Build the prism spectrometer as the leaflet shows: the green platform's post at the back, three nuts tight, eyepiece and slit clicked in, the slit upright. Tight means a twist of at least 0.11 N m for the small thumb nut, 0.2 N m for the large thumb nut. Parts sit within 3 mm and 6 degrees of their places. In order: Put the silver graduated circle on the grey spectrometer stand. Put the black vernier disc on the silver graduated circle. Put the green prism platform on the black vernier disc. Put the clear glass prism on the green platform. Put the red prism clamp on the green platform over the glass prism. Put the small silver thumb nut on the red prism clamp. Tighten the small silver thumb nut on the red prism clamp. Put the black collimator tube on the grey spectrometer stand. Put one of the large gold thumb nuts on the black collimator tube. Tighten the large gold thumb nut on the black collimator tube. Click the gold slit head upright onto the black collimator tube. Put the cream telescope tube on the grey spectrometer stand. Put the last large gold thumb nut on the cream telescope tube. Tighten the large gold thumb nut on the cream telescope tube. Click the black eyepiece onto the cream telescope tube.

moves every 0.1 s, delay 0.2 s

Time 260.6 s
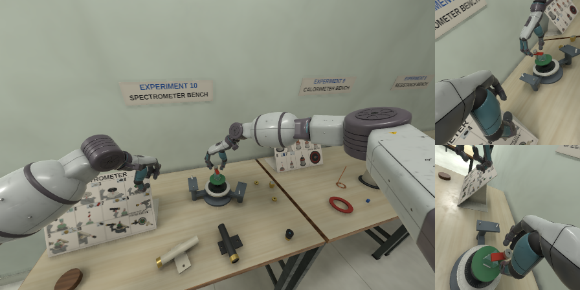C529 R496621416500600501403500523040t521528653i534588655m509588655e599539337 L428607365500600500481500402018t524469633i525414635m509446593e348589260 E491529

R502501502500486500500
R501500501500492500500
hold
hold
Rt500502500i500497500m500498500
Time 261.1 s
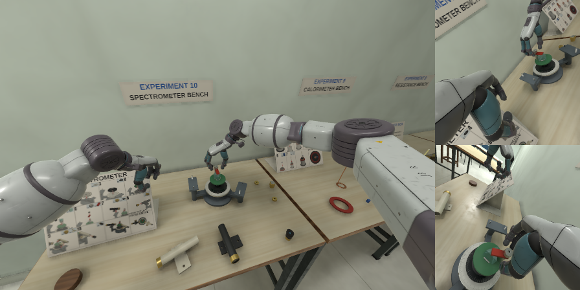C529 R497621416500600500400500500040t521528653i534588655m509588655e596544338 L428607364500600500481500402018t524469633i525414635m509446593e348589260 E491529

R500501500t500505500i500494500m500495500
Ri500494500m500495500
Rt500505500i500493500m500495500
Rt500504500i500494500m500495500
Rt500504500i500493500m500495500
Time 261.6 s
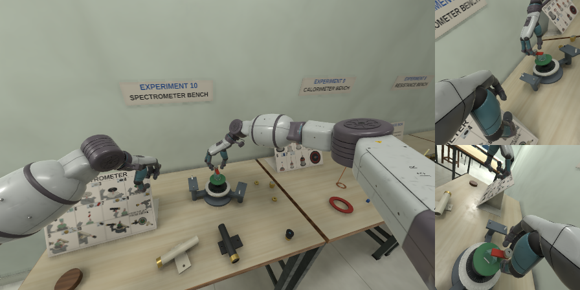C529 R497622416500600500400500500031t521532653i534582655m509584655e596544339 L428607364500600500481500402018t524469633i525414635m509446593e348589260 E491529

Rt500504500i500493500m500495500
Rt500504500i500493500m500495500
Rt500505500i500498499m500500499
Rt500505500m500501500
Rt500505500
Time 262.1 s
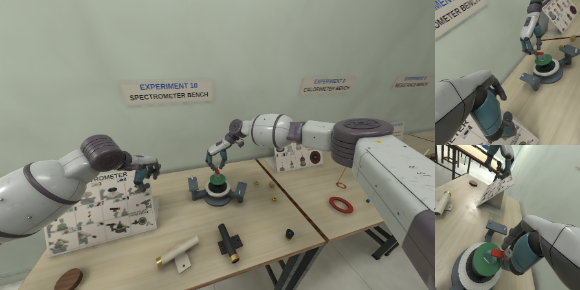C529 R497621416500600500400500500017t522538653i534573655m509577655e596544339 L428607364500600500481500402018t524469633i525414635m509446593e348589260 E491529

Rt501511497i498491498m500493498
Rt502522491i497484495m499486494
Rt504532486i496479493m499481492
Rt503526490i497485495m499485494
Rt502521492i498489496m500488495
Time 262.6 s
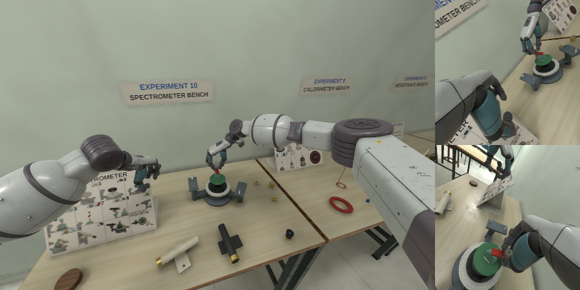C529 R497622416500600500400500500011t522542653i534570654m509576654e596544339 L428607364500600500481500402018t524469633i525414635m509446593e348589260 E491529

hold
hold
hold
hold
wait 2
R501499501500506499500
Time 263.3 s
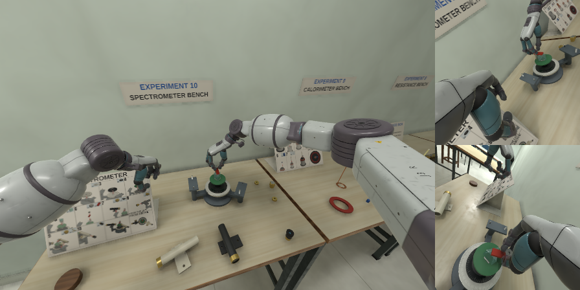C529 R497622416500600500400500500010t521542652i534568654m509576654e596544339 L428607364500600500481500402018t524469633i525414635m509446593e348589260 E491529

R501499501500512499500
R500499500500514500500
R501499500500514500500t504526491i497489496m499486494
R501499501500513500500t505529489i496488495m499484493e506485497
R500499501501512500500t506532487i496487495m498482492
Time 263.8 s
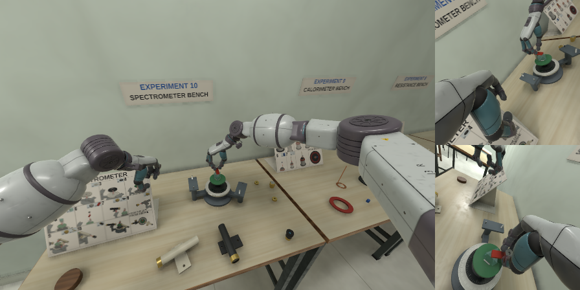C528 R497622416500600500402500519010t520542652i534567654m509577654e599540337 L428607364500600500481500402018t524469633i525414635m509446593e348589260 E491529

R501500502501512500500i497488494m498481491
R502499502500512500500t503532487i497487495m498479491
R502499503500511500500
R502500503500510500500i498490496m500478490
R501501501500497500500
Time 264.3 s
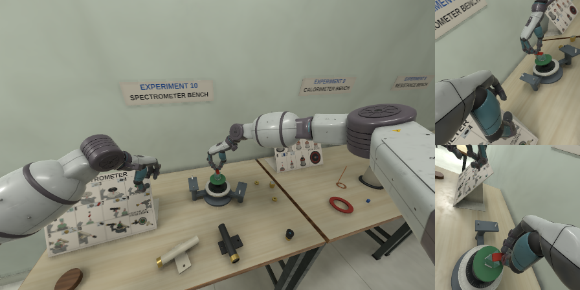C528 R497621416500600500408500539007t522544652i533564653m507578655e601533336 L428607364500600500481500402018t524469633i525414635m509446593e348589260 E491529

R501501501
Rt504532486i498492497m497477489
hold
hold
R500500500500500500500
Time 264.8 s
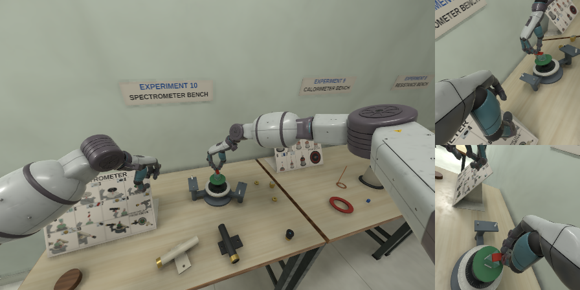C529 R497621415500600500407500536006t522544652i534563653m509578655e601534336 L428607364500600500481500402018t524469633i525414635m509446593e348589260 E491529

hold
R500500501i498494497
hold
R500500500500500500500
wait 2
Rt503531487i498496498m499476488
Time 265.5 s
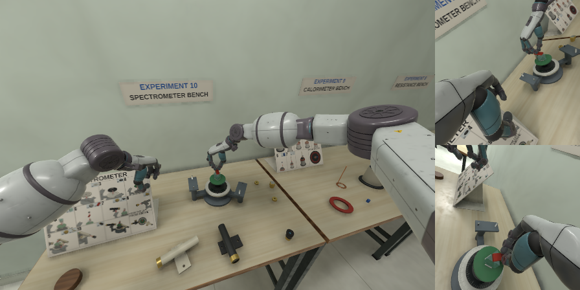C529 R497621415499600500407499535005t522544652i533562652m508578655e602535336 L428607364500600500481500402018t524469633i525414635m509446593e348589260 E491529

R500500500500500500500
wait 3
Rt502528489m500478489
Rt501513496i500498499m501490496
Rt501500500i500501500m500499500
Rt501500500m500501500
Rt500500499
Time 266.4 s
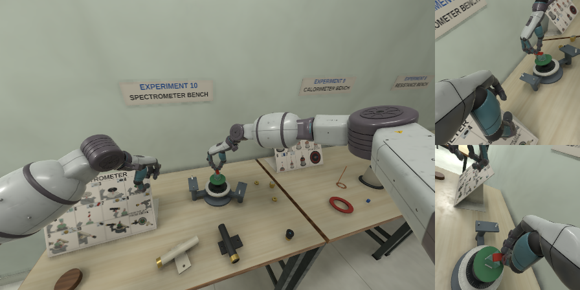C529 R497621415499600500406499535008t521543653i533563653m508579655e602535336 L428607364500600500481500402018t524469633i525414635m509446593e348589260 E491529

Rt500500499i500501500m500500499
Rt500499500i500502500m500501500
Rt500495500i500508500m500505499
Rt500490500i501519501m501509499
Rt500488501i500520501m501511500
Rt500490501i500523501m502508500
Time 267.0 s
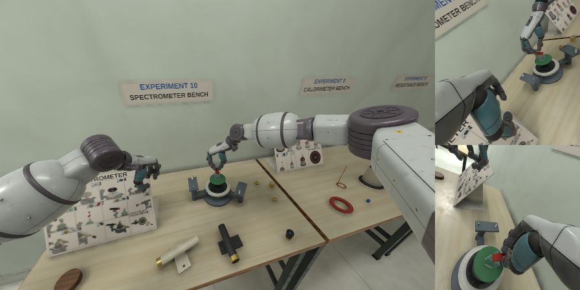C529 R497621415499600500406499535016t521539652i533569653m507583655e602535336 L428607364500600500481500402018t524469633i525414635m509446593e348589260 E491529

Ri500510501m501503500
Ri501502501m501499500
Rm500497500
Rm500497500
Ri500499500
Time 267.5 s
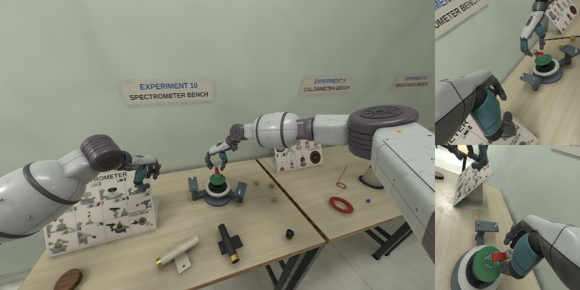C529 R497621415499600500407499535043t521528653i534590655m509591655e602535336 L428607364500600500481500402018t524469633i525414635m509446593e348589260 E491529

Rm500499500
hold
R500500501499497500500
R500500503499491499500
R500501504499486499500
R499500503499483500500
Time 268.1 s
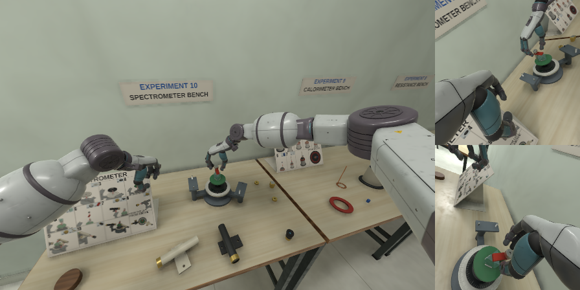C528 R497621415500600500405500532041t521527653i534588655m509589655e601537336 L428607364500600500481500402018t524469633i525414635m509446593e348589260 E491529

R499500502500483500500
R499500502500484500500e487509505
R500500501500490500500
R500499500500496500500
hold
